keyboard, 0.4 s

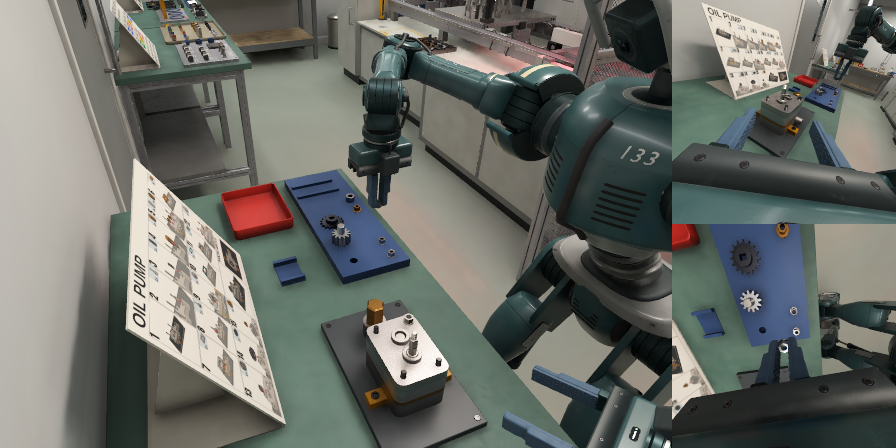R 73 485 775, -2 100 -1, 91 2 41, 12. L 222 494 333, -74 13 65, 66 1 75, 75. Base. Camera 631, -1 57 82, 100 2 0

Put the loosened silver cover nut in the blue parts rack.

R> a1 f77 w58 e20 x7
